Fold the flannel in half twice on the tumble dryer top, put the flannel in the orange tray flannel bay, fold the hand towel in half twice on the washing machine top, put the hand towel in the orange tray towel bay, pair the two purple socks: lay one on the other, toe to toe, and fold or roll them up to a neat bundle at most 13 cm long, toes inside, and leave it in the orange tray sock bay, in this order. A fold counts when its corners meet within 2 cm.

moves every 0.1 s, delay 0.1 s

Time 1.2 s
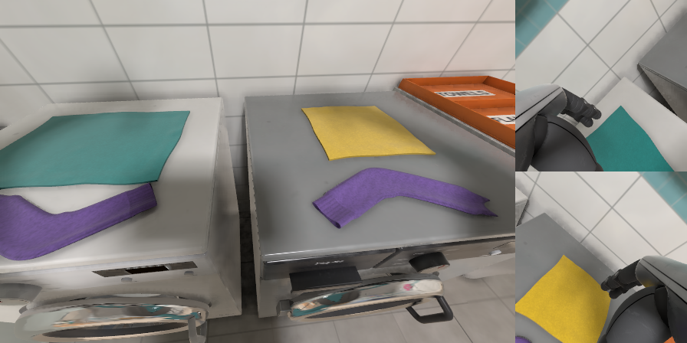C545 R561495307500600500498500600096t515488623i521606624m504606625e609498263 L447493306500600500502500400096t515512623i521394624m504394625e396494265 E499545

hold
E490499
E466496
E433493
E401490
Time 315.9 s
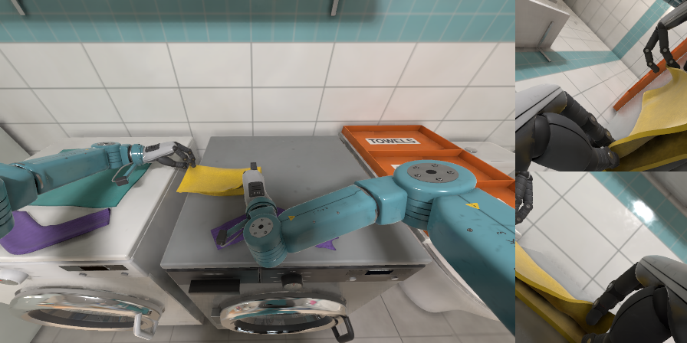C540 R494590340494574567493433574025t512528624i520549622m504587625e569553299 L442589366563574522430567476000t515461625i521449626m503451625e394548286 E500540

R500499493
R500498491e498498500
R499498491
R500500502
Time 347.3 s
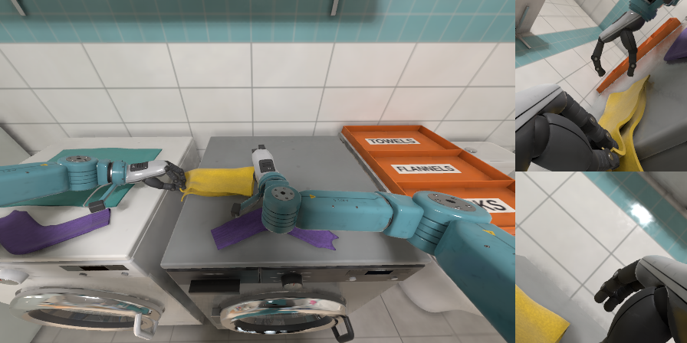C540 R497582353491574566491433574057t515510625i521583625m504583626e576566295 L440593344548585522423553465000t515462625i521450626m504451625e375537266 E500540

R483501514499496500500
R484502511499496500500e489495505
R487503509498497500500
R490504505
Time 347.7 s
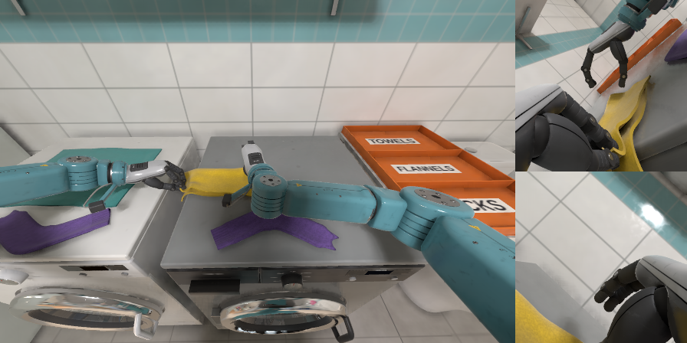C540 R490582358488576564487435575057t515510625i521583625m504583626e572564296 L440592344549585522423553465000t515462625i521450626m504451625e375537266 E500540

R494505502
R497504500
hold
hold
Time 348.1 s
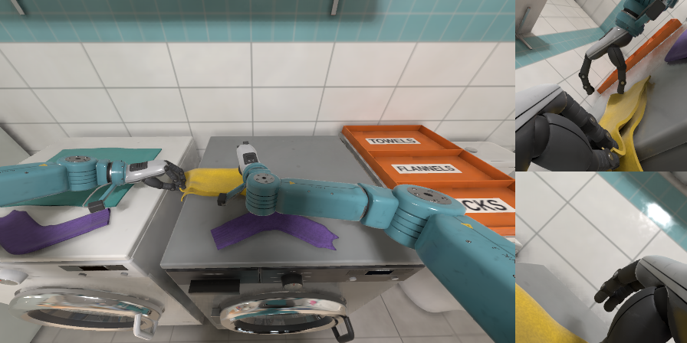C540 R488584359488576563486435575057t515510625i521583625m504583626e570565296 L440592344549585522423553465000t515462625i521450626m504451625e375537266 E500540

R500500500
hold
R500502500
R500503500
R500504500
R500504500
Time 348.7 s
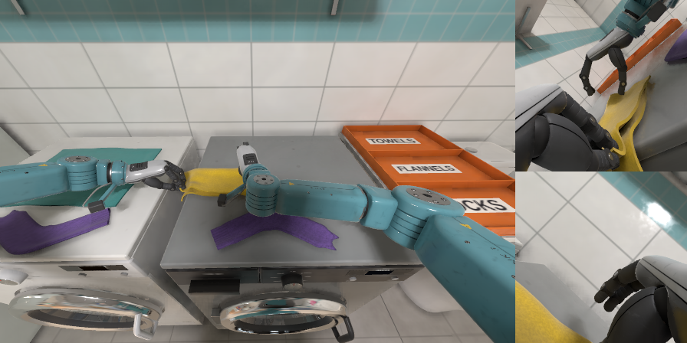C540 R488585359488576563486435575057t515510625i521583625m504583626e570565296 L440592344549585522423553465000t515462625i521450626m504451625e375537266 E500540

R500504500
R500503500
R500504500
R500504500
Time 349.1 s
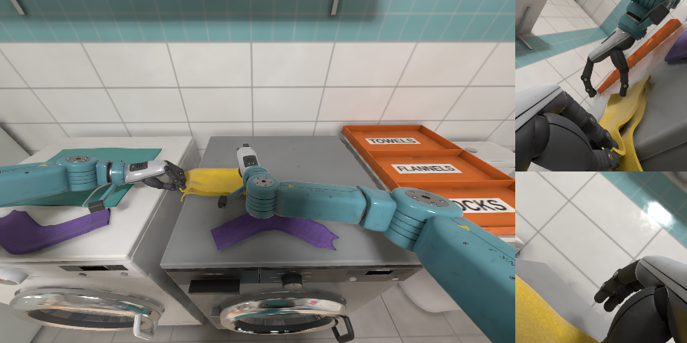C540 R488586359488576563486435575057t515510625i521583625m504583626e570566296 L440592344549585522423553465000t515462625i521450626m504451625e375537266 E500540

R500504500t500500499
R500504500
R500500500
hold
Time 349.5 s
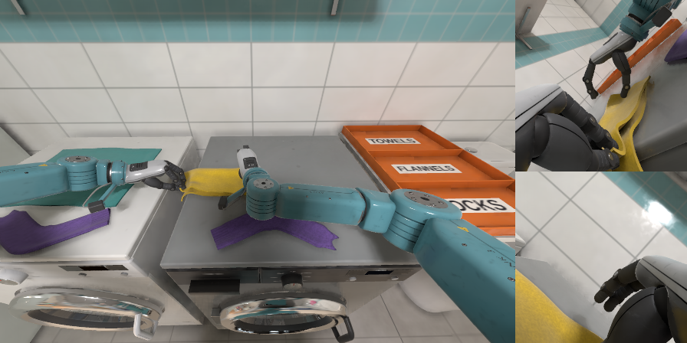C540 R488587359488576563486436575055t515512624i521583625m504583626e570567296 L440592344549585522423553465000t515462625i521450626m504451625e375537266 E500540

hold
Rt500498500
hold
Rt500497501
hold
R501501500
R503501500
R504501501t499497500
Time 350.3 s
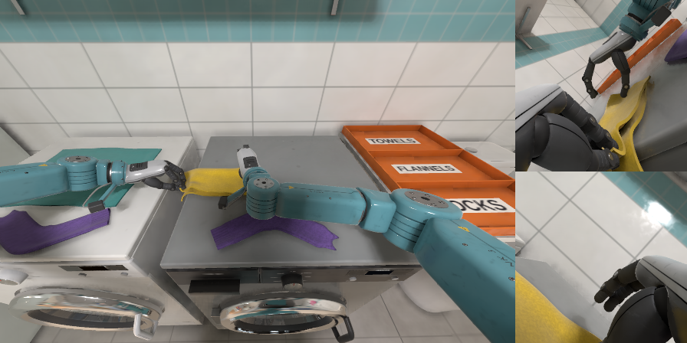C540 R489587359488576563486435575056t516512625i521583625m504583626e570567296 L440592344549585522423553465000t515462625i521450626m504451625e375537266 E500540

R504501501
R504501500
R504501500
R505501501t498496499
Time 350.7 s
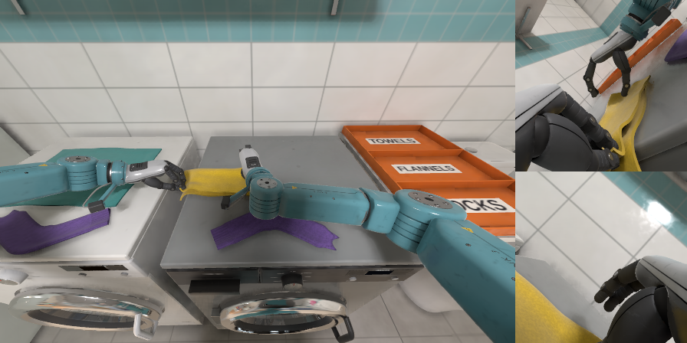C540 R490587359488576563486435575056t516511625i521583625m504583626e572567295 L440592344549585522423553465000t515462625i521450626m504451625e375537266 E500540

R505501501
hold
Rt497496500
R501500500
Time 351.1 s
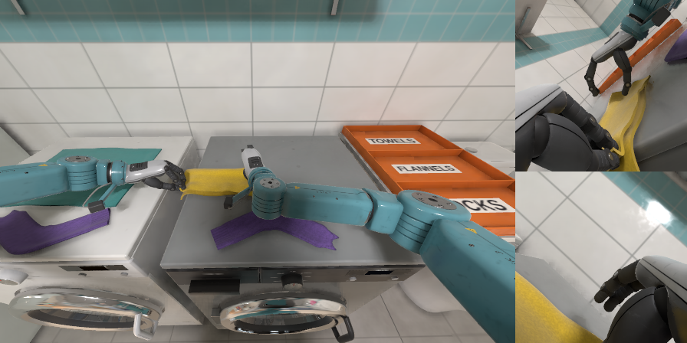C540 R491587359488576563486436575057t516510624i521583625m504583626e573567295 L440592344549585522423553465000t515462625i521450626m504451625e375537266 E500540

hold
Rt497497500
hold
R500500500t497497500
R500498500
R500495500t497497500
R499493496500499499500
R498492491t498499500
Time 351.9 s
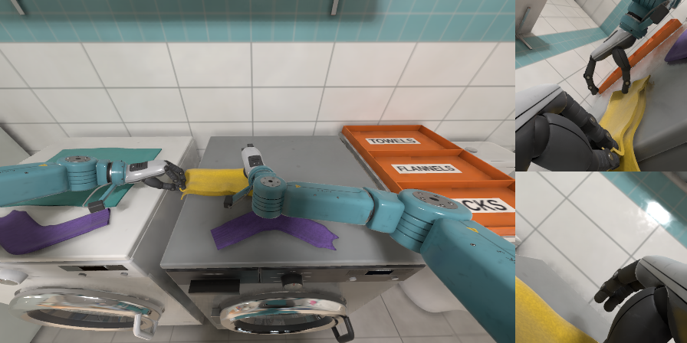C540 R491585358488577563486436575059t513508624i521583625m504583626e573566295 L440592344549585522423553465000t515462625i521450626m504451625e375537266 E500540

R497494486t500501500 Li497525487
R497497482t502502500
R497500481t502503500
R497501481t502502500e498502500
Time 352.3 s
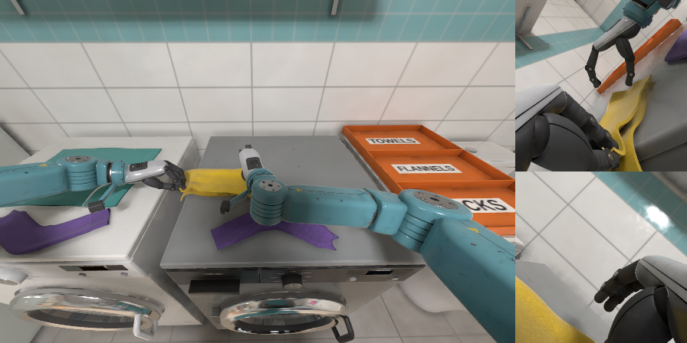C540 R490583351488576563485436575058t514509624i521583625m504583626e573567295 L440592344549585522423553465000t515462625i521450626m504451625e375537266 E500540

R497504485
R497506492
R498506497
R500503499
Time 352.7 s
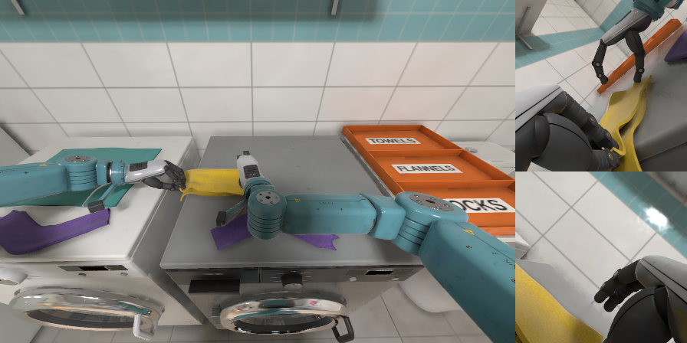C540 R489585347488576563485436575057t515510624i521583625m504583626e572568295 L440592343549585522423553465000t515462625i521450626m504451625e375537266 E500540

hold
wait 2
R500501500
R500502500
R500504500
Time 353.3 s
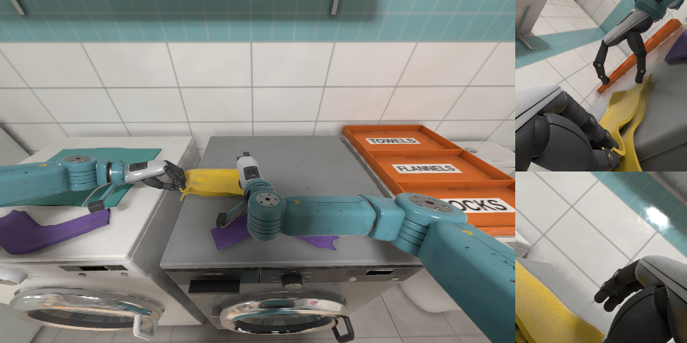C540 R489586347488577563485436575057t515511624i521583625m504583626e572568295 L440592343549585522423553465000t515462625i521450626m504451625e375537266 E500540

R500504500
R500504500
R500504500
R500504500
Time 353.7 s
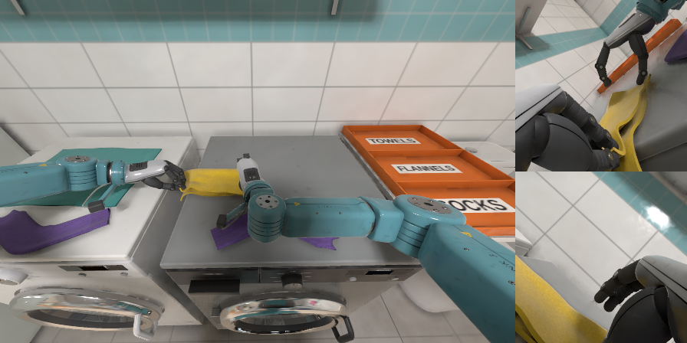C540 R489587347488577563485436575055t515512624i521583625m504583626e572569294 L440592343549585522423553465000t515462625i521450626m504451625e375537266 E500540

R500499500t500498500
R500499501
Rt500497500
Rt500497500
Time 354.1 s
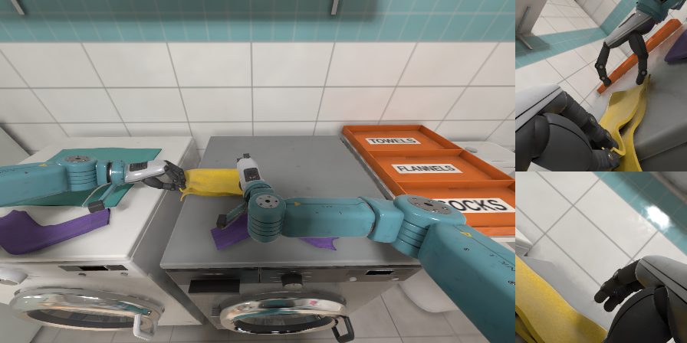C540 R489587347488577563485436575056t515512624i521583625m504583626e572569294 L440592343549585522423553465000t515462625i521450626m504451625e375537266 E500540

hold
Rt500497500
R501500500
R502501500t500497500
R504501500t500496500
R504501500
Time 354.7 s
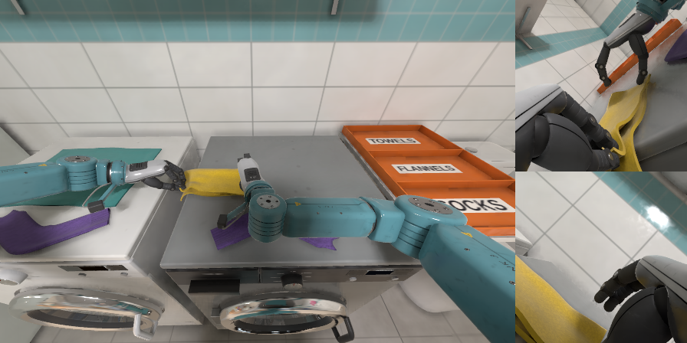C540 R490587347488577563485436575056t516511624i521583625m504583626e573569294 L440592343549585522423553465000t515462625i521450626m504451625e375537266 E500540

R504501500
R504501501
R505501501
R505501500t498496501
